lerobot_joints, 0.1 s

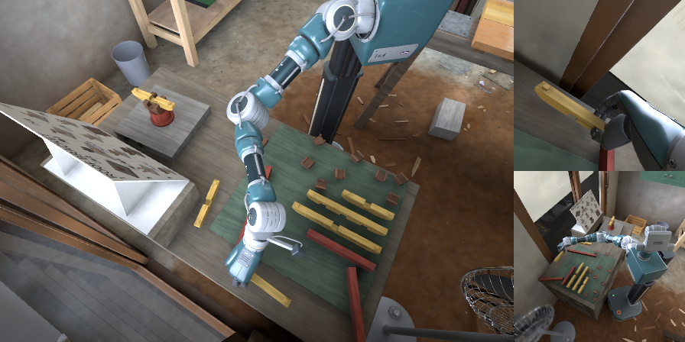R joints 37 53 -28 73 30 -69 49, 611 -505 904, 0 -1 -100, 73 -69 0, 15, tips 15 32 124, 24 63 125, 6 62 125, -9 41 58, -21 40 52. Torso joints 743. Base. Camera 722 -497 1707, -46 8 -88, 17 99 0
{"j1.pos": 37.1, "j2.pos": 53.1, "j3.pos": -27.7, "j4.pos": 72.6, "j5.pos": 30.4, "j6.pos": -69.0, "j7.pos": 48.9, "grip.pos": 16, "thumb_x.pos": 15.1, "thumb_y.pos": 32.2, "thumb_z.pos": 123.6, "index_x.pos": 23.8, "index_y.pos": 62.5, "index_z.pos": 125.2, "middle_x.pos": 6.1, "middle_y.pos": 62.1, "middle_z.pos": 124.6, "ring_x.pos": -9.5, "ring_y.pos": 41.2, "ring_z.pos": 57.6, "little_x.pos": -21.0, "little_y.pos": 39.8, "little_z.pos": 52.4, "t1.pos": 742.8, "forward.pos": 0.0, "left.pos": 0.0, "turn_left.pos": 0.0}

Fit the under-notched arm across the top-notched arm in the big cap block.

{"j1.pos": 32.8, "j2.pos": 58.2, "j3.pos": -24.3, "j4.pos": 80.1, "j5.pos": 32.4, "j6.pos": -73.5, "j7.pos": 54.0, "grip.pos": 0, "thumb_x.pos": 16.4, "thumb_y.pos": 46.7, "thumb_z.pos": 119.6, "index_x.pos": 22.7, "index_y.pos": 54.8, "index_z.pos": 122.9, "middle_x.pos": 5.4, "middle_y.pos": 55.6, "middle_z.pos": 122.5, "ring_x.pos": -10.5, "ring_y.pos": 42.2, "ring_z.pos": 55.6, "little_x.pos": -21.0, "little_y.pos": 40.8, "little_z.pos": 51.4, "t1.pos": 742.8, "forward.pos": 0.0, "left.pos": 0.0, "turn_left.pos": 0.0}
